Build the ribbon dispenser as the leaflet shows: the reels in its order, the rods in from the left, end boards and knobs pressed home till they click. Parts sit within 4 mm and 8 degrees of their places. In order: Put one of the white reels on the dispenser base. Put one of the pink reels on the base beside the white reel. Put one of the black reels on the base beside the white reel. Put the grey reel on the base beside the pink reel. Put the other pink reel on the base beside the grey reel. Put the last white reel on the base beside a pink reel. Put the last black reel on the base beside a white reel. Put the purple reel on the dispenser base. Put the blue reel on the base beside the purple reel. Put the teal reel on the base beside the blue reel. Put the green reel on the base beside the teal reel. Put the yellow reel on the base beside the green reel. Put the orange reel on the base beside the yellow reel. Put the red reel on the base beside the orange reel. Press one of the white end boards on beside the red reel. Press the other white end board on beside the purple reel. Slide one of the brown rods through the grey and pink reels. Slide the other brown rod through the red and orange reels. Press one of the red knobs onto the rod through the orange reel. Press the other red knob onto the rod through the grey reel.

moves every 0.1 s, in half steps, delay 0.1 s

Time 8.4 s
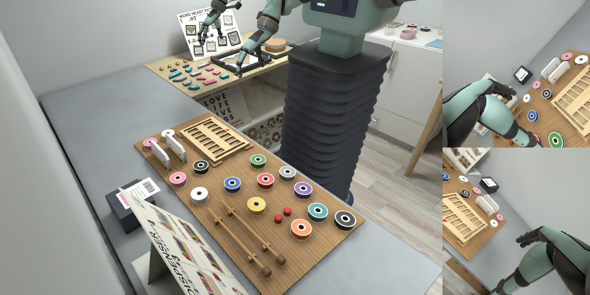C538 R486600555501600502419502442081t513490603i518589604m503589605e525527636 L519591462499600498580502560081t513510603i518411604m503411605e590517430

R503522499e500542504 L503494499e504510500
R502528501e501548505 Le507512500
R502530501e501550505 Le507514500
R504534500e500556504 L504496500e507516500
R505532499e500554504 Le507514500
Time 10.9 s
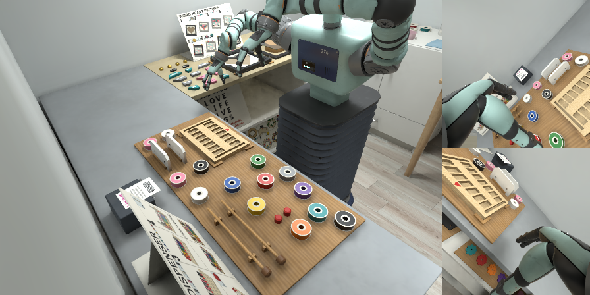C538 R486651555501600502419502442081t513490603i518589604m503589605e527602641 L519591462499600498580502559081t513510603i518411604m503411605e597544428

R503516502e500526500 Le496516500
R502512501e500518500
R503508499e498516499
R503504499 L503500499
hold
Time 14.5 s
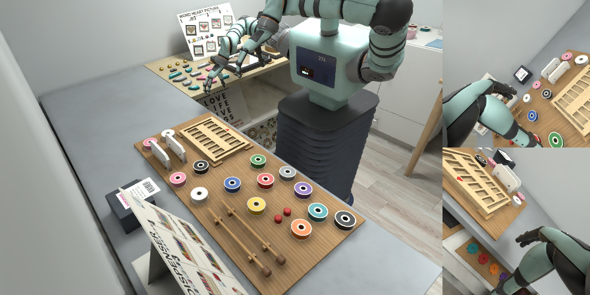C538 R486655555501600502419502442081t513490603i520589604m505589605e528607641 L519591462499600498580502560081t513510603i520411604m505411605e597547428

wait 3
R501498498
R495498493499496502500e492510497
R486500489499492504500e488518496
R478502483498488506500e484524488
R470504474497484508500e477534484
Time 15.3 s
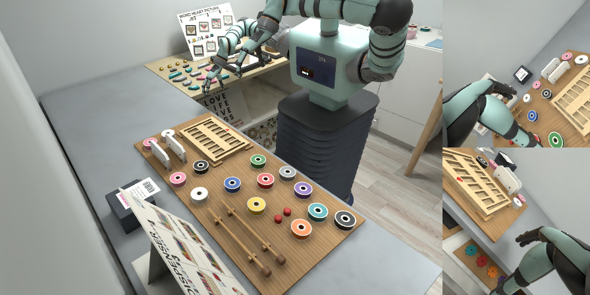C538 R482656552498600501423499436081t513490603i520589604m505589605e525611639 L519591462499600498580502560081t513510603i520411604m505411605e597548428

R462506465497478510500e467534477
R458508456497474513500e461538469
R453508447498470516500e457544464
R450506437499466520500e450542453
R452506426501464524500
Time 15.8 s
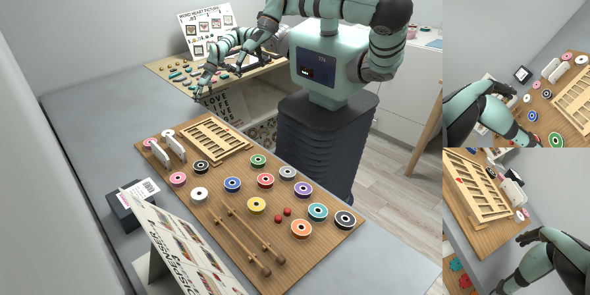C538 R470658540486599498441490420081t513490603i520589604m505589605e514620630 L519591462499600498580502560081t513510603i520411604m505411605e597547428

R451502417502462527500
R453496411504458531500e441520433
R455490408507458533500e441506430
R460484409510460536500e443496427
R462478413511460537500e448488428
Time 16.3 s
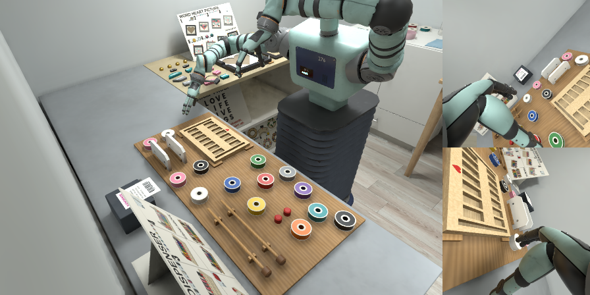C538 R454657514458591494483486402081t513490603i520589604m505589605e498624612 L519591462499600498580502560081t513510603i520411604m505411605e597547428

R465472419511464537500e454480433
R469470427511468537500e460474435
R473468435511472534500e466472443
R478468447511476532500e475474452
R484472459510480526500e481478462
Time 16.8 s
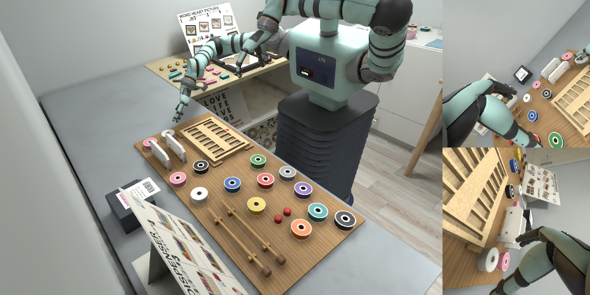C538 R445650497434575489513497401081t513490603i520589604m505589605e488617596 L519591462499600498580502560081t513510603i520411604m505411605e597547428

R490476471506486518500e488484473
R495484483503492512500e492490481
R499490494501498506500
hold
hold
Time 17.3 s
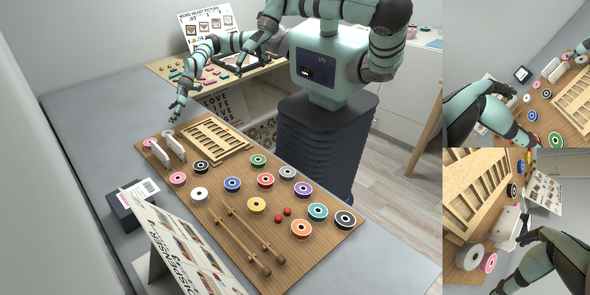C538 R443648494430570488518500402081t513490603i520589604m505589605e486614593 L519591462499600498580502560081t513510603i520411604m505411605e597547428

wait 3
R504494498
R506494499
hold
hold
R497520498t500501500i500497501m500499500
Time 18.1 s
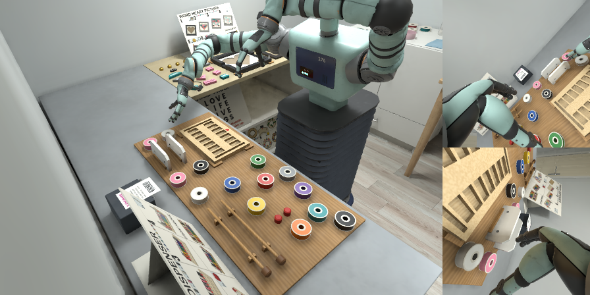C538 R443647494430570488518500402081t513490603i520589604m505589605e486614593 L519591462499600498580502560081t513510603i520411604m505411605e597547428

R492544497t500504501i500492501m500495500
R488554496t500504501
R487554497t500508501m500495500
R487554497i500498500m500495500
R490550497t500504500i501500500m500499500
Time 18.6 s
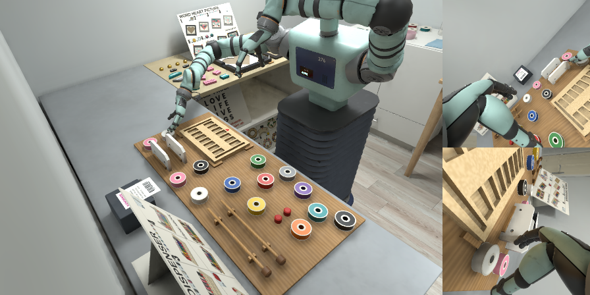C538 R439664492430570488518500402071t513498605i520581605m505583605e487622590 L519591462499600498580502560081t513510603i520411604m505411605e597547428

R494538498t500504501i500497500m500498500
R496526499t500501500i500498500m500498500
R498520499t500503500i500496500m500495500
R498512499t500505499i500495500m500493500
R500506500t500510500i500490500m500488500
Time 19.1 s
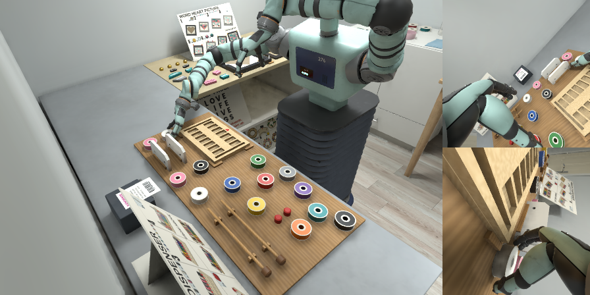C538 R437671492430570488518500402061t513503605i520575605m505577605e488626588 L519591462499600498580502560081t513510603i520411604m505411605e597547428

R503502500t500502500i500499500m500499500
R503498500t500505500i500497500m500497500
Rt500510500i500496500m500496500
Rt500514499i499492500m500492499
hold
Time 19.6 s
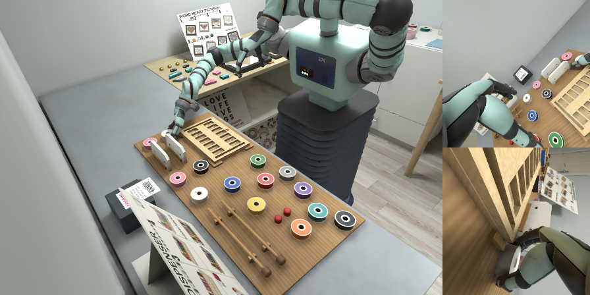C538 R437671492430570488518500402051t513508605i520571606m505572605e488626588 L519591462499600498580502560081t513510603i520411604m505411605e597547428

Rt501513499i499492500m500493499
R506486499498504493500t501513499m500493499
R507476501494508485500i500492499
R510474500492514478500
R513476500490518471500
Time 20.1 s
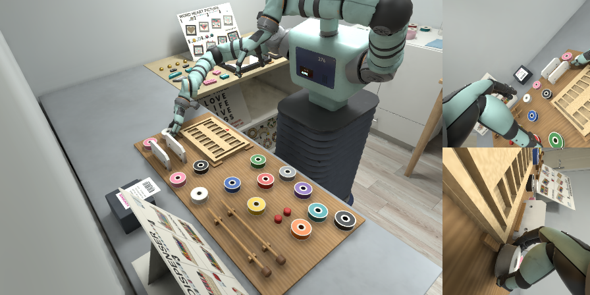C538 R438668492437577489511495401050t513508605i520570605m505572605e487625588 L519591462499600498580502560081t513510603i520411604m505411605e597547428

R514476498488518470500
R517478498488520470500
R518480499489520468500
R518480499488518467500
R518480499486518469500
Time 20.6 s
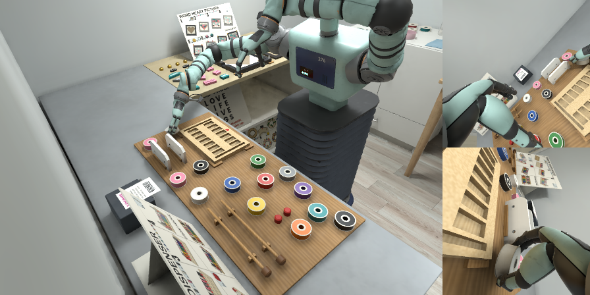C538 R443663492460591489490483402050t513508605i520570605m505571605e487622589 L519591462499600498580502560081t513510603i520411604m505411605e597547428

R520482501488520470500
R519484502489520468500
R519486502489518468500
R520486501488518470500
R521488499488520470500
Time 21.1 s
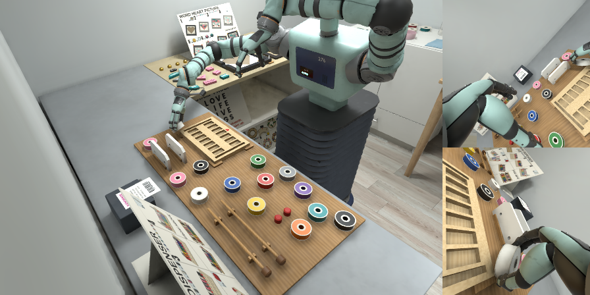C538 R449660492488598482464479409050t513508605i520570605m505571605e487621591 L519591462499600498580502560081t513510603i520411604m505411605e597547428

R521488499486520469500
R521488499486518469500
R520490501489518468500
R522492502489520468500
R523494500488520470500
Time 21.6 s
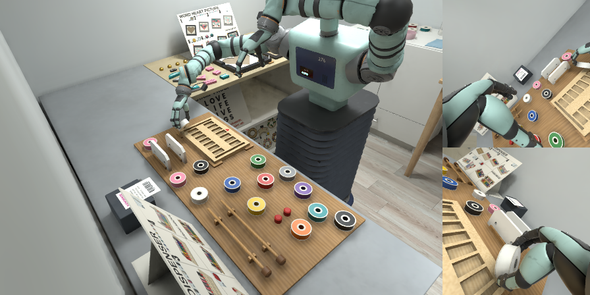C538 R455658491511595472444483419050t513508605i520570605m505571605e488621593 L519591462499600498580502560081t513510603i520411604m505411605e597547428

R524494499488518470500
R523494500486518469500
R523494500486518469500
R524498499489518468500t502514499i499493500
R524500499489520468500
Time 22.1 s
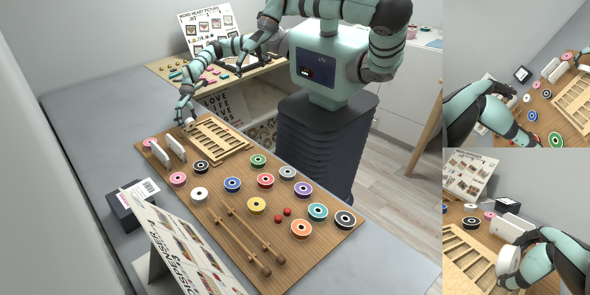C538 R461657491531585458427493432050t513508605i520570605m505571605e489622596 L519591462499600498580502560081t513510603i520411604m505411605e597547428

R522500497490518474500
R522504497492512478500
R521508493494506488500
R518510494
R511506496
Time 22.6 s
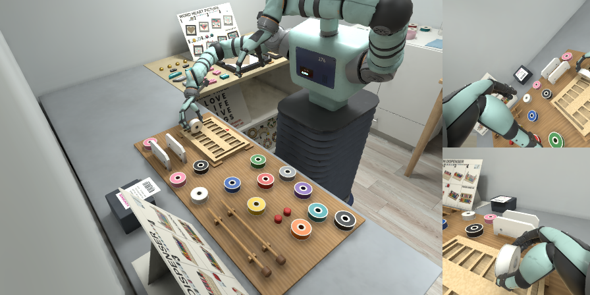C538 R466659489540576449420502440050t514508605i520570605m505571605e490624598 L519591462499600498580502560081t513510603i520411604m505411605e597547428

R505500497500500500500
hold
hold
R503500500502500501500
R501506498502498501500
R502506497
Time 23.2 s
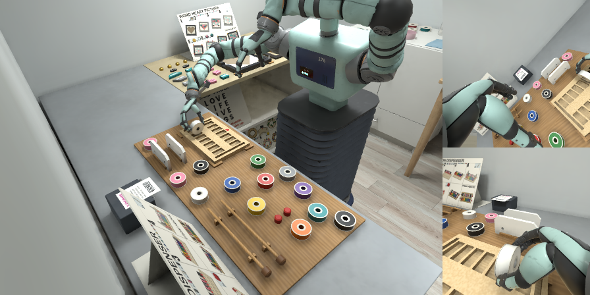C538 R466660489540577450420502440050t514508605i520570605m505571605e490625597 L519591462499600498580502560081t513510603i520411604m505411605e597547428

R504504495498500499500
R503506500494500495500
R502508504491500493500t500511499i499495500m500495500
R499508504489500494500t500504500i500498500m500498500
R499504504492500497500t500499500i500501500m500501500
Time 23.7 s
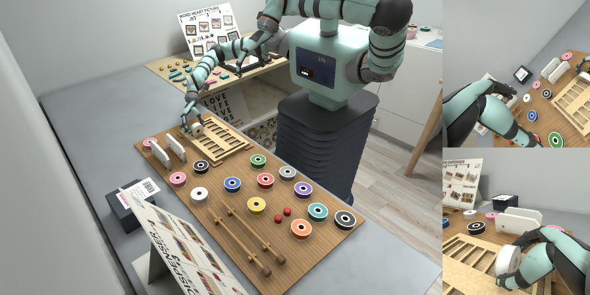C538 R466663489543571445421502439051t513508605i520571605m505572605e491628598 L519591462499600498580502560081t513510603i520411604m505411605e597547428

Rt500499500i500501500m500501500
R503498500t500498500i500502500m500502500
Rt500498500i500503500m500503500
Rt500496500i500504500m500504500
Rt500497500m500503500
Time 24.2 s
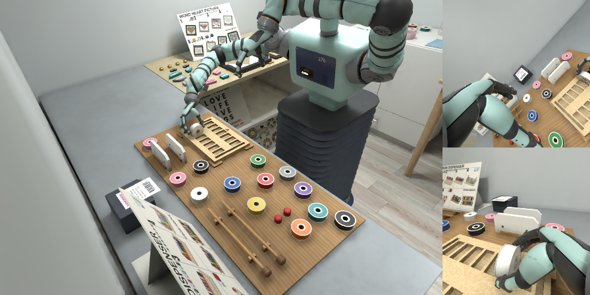C538 R466663489544570444421501439057t513505605i520574605m505575605e492629598 L519591462499600498580502560081t513510603i520411604m505411605e597547428

hold
hold
R498474506
R491452511
R473442512500502500500t499500500
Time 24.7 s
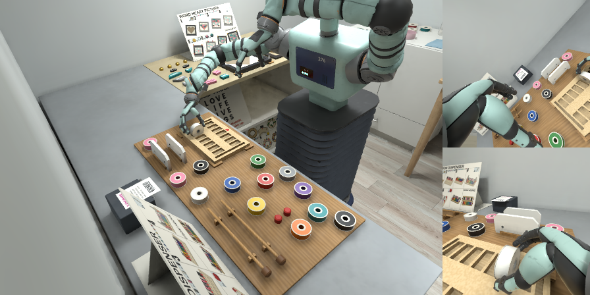C538 R464659490544570444420501439061t513503605i520576605m505577605e491626599 L519591462499600498580502560081t513510603i520411604m505411605e597547428

R453440508500504500500t499498500i500502500m500501500
R431454504500508500500
R418474497500512500500t500497500i500503500m500502500
R413488490502518501500
R413496487502522501500m500502500
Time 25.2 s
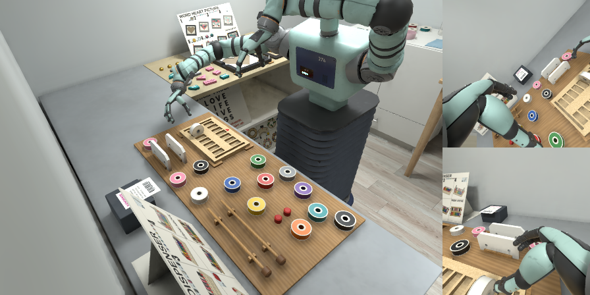C538 R445650490539570441415502447066t513500605i520579606m505578605e488622592 L519591462499600498580502560081t513510603i520411604m505411605e597547428

R413506487502522501500
R414516486500520503500
R420526485502518504500
R429534487503514502500
R451540491502510501500
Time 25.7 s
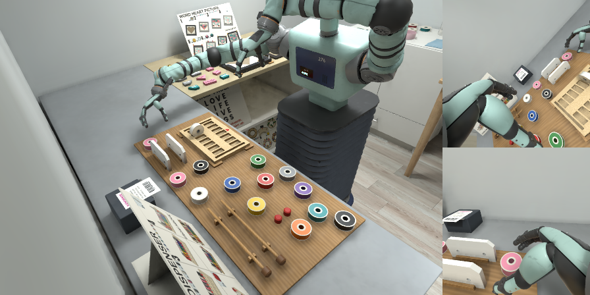C538 R421655487529571436408503461067t513499605i520579605m506579605e485626575 L519591462499600498580502560081t513510603i520411604m505411605e597547428

R474538494500506503500
R490524497
R500506500 L504496501
hold
hold
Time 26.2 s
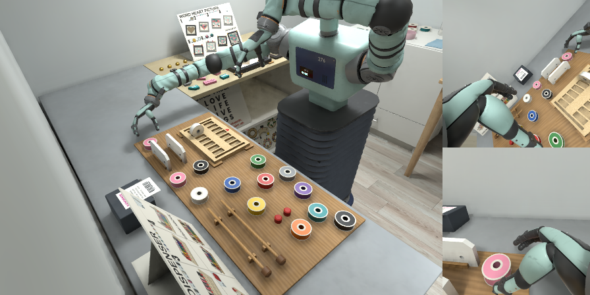C538 R417661486527571435407502463067t513499605i520579605m506579605e486628570 L519591462499600498580502560081t513510603i520411604m505411605e597547428

R511514483
R516530470
R515528471
R512520479t500501500i500498500m500497500
R510512485t500502500i500499500m500499500
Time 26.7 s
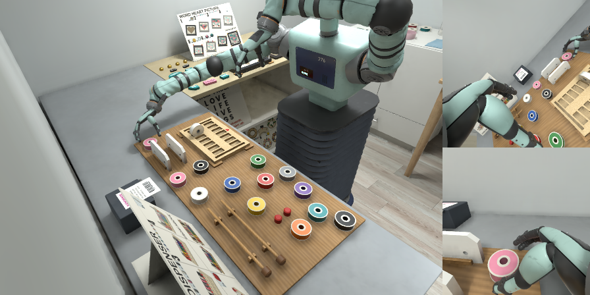C538 R419667481527571436407502463067t513499605i520579605m506579605e487631565 L519591462499600498580502560081t513510603i520411604m505411605e597547428

R507508491t500506501i499497501m500497500
R508504493t500503500i500496500m500496500
R507502495t500508500i500491500m500491500
Rt500508499i500491499m500495500
Ri500497500m500495500
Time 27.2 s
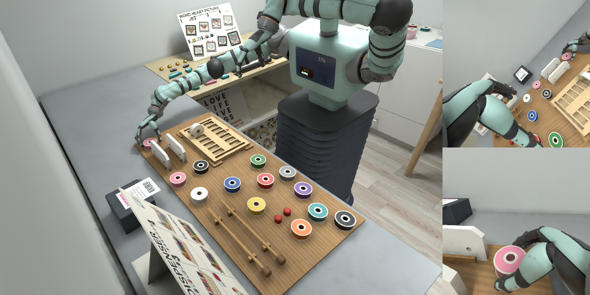C538 R420670478527571435407502463053t513506605i520571606m505572605e487632563 L519591462499600498580502560081t513510603i520411604m505411605e597547428

Rt500499500i500501500m500499500
Rt500504500i500498500m500496499
Rt501510500i499494500m500494499
Rt501513500m500493499
R504494501t501514499i499493499m500492499
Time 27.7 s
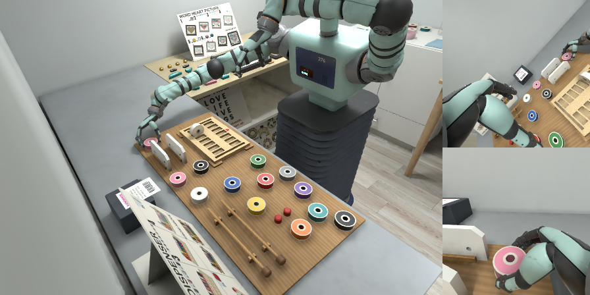C538 R420670478527571435407502463051t513507605i520570606m505571605e487632563 L519591462499600498580502560081t513510603i520411604m505411605e597547428

hold
hold
Rt500514499
Ri500494500
hold
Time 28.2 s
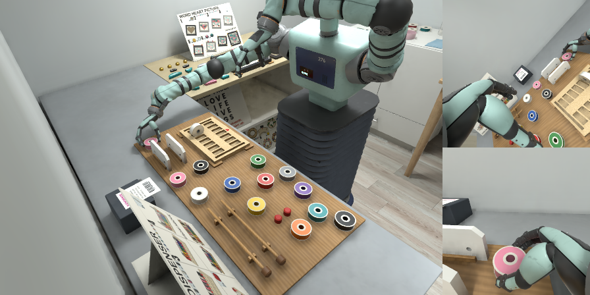C538 R420670478527571435407502463051t513507605i520570605m505570605e487632563 L519591462499600498580502560081t513510603i520411604m505411605e597547428

R507482501503500502500
R512458502509500505500
R520442501518498509500
R530440498527494514500e484444518
R538444497532494518500
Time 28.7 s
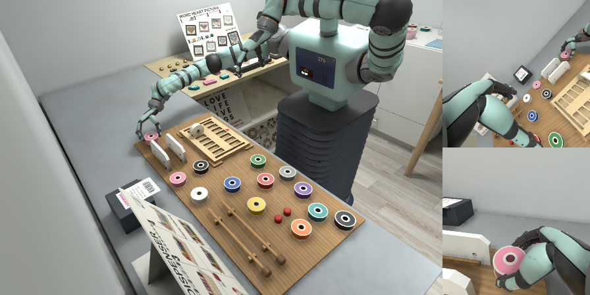C538 R423660478523581446408500462051t513507605i520570605m505570605e484624569 L519591462499600498580502560081t513510603i520411604m505411605e597547428

R541448497533494519500
R545454498535494517500
R548456497535494517500
R551460500535494517500
R554464499535494517500
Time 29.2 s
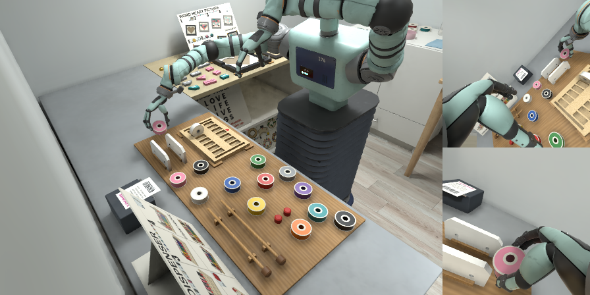C538 R436649479507597478410497456051t513507605i520570605m505570605e482611571 L519591462499600498580502560081t513510603i520411604m505411605e597547428

R554466499535494517500
R558470498535494517500
R561474497536494519500
R561476497536494519500
R560478499535494517500
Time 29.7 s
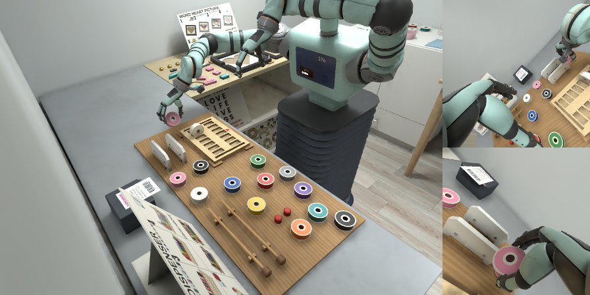C538 R449643480491599507413495451050t513507605i520570605m506570605e482603565 L519591462499600498580502560081t513510603i520411604m505411605e597547428

R562484499535494517500
R562488499535494517500
R564494497536494516500
R562504499538494517500
R560514499536494519500
